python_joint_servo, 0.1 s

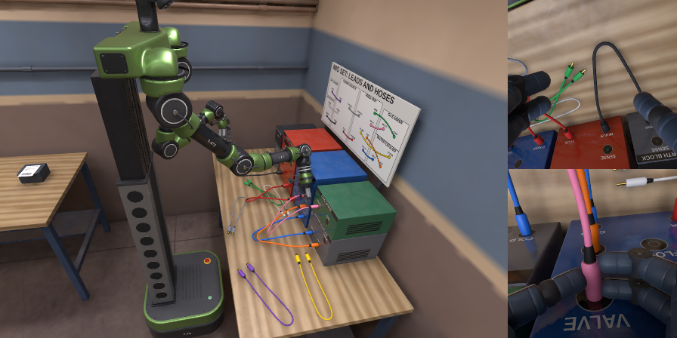R joints -19 36 53 -40 -96 -70, 662 -100 190, 11 0 -99, 0 100 0, 7, tips 0 -12 127, 12 12 130, -12 12 129. L joints 36 -22 138 -10 -76 -147, 329 394 276, 19 -9 -98, 42 91 0, 70, tips 0 44 144, 12 -43 145, -12 -43 145. Torso joints 778. Base. Camera 164 -1067 1061, 19 80 -56, 98 -20 4
right.servo_j([-0.329, 0.625, 0.917, -0.695, -1.681, -1.228])
right.gripper.move(0.007)
right.move_thumb(0.000, -0.012, 0.127)
right.move_index(0.012, 0.012, 0.130)
right.move_middle(-0.012, 0.012, 0.129)
left.servo_j([0.623, -0.383, 2.408, -0.181, -1.322, -2.574])
left.gripper.move(0.070)
left.move_thumb(0.000, 0.044, 0.144)
left.move_index(0.012, -0.043, 0.145)
left.move_middle(-0.012, -0.043, 0.145)
torso.move(0.778)
base.move(0.000, 0.000, 0.000)

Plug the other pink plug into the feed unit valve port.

right.servo_j([-0.326, 0.636, 0.901, -0.693, -1.674, -1.225])
right.gripper.move(0.000)
right.move_thumb(0.000, 0.002, 0.118)
right.move_index(0.012, 0.000, 0.124)
right.move_middle(-0.012, 0.000, 0.123)
left.servo_j([0.619, -0.380, 2.405, -0.185, -1.323, -2.571])
left.gripper.move(0.071)
